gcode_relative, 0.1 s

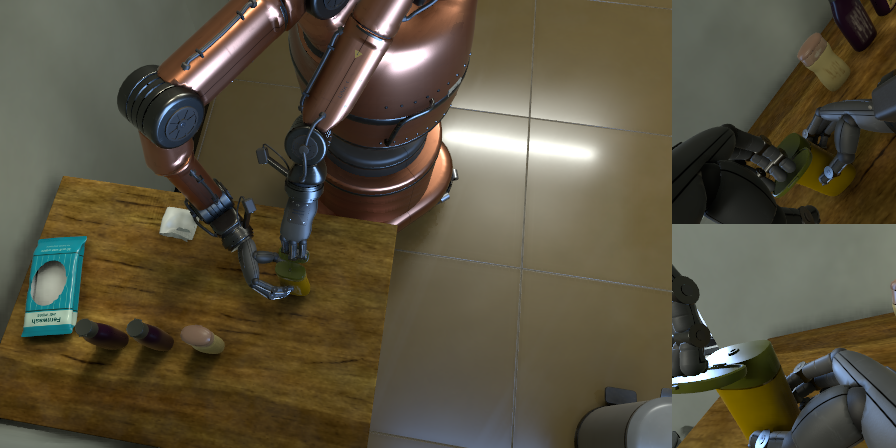R 325 -457 70, 70 62 -34, 66 -75 -1, 26, tips 12 16 104, 18 54 105, 3 55 105, -11 55 103. L 288 -411 149, 0 -1 -100, -67 74 -1, 33, tips 12 -16 104, 17 -62 105, 4 -63 105, -10 -62 102. Camera 628 -536 1131, -30 19 -93, 58 81 -2

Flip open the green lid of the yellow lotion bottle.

T1 G91 G1 X0.0 Y0.0 Z0.0 A0.0 B0.0 C0.0 S10.7
T2 G91 G1 X0.0 Y0.0 Z0.0 A0.0 B0.0 C0.0 S32.7
